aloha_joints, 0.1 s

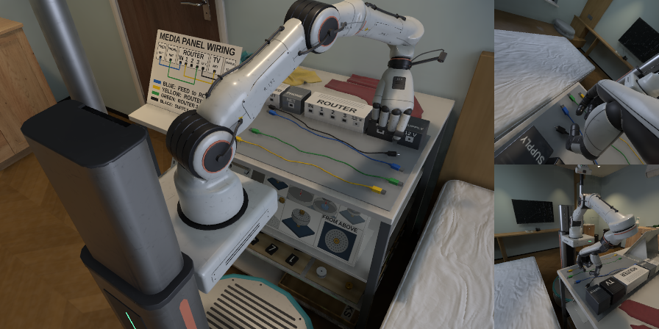R joints 16 58 57 -60 120 109, 621 -257 92, 0 0 -100, -96 -29 0, 10, tips 24 44 155, 25 89 157, 9 62 106, -14 57 94, -30 55 85. Torso joints 545. Base. Camera -373 -469 797, 59 48 -65, 58 -81 -8
[0.280, 1.009, 0.995, -1.053, 2.091, 1.909, 0.08, 0.024, 0.044, 0.155, 0.025, 0.089, 0.157, 0.009, 0.062, 0.106, -0.014, 0.057, 0.094, -0.030, 0.055, 0.085, 0.545, 0.000, 0.000, 0.000]

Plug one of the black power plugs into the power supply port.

[0.271, 0.999, 1.023, -1.045, 2.054, 1.914, 0.07, 0.024, 0.045, 0.155, 0.025, 0.088, 0.157, 0.008, 0.062, 0.106, -0.015, 0.057, 0.094, -0.030, 0.056, 0.085, 0.545, 0.000, 0.000, 0.000]
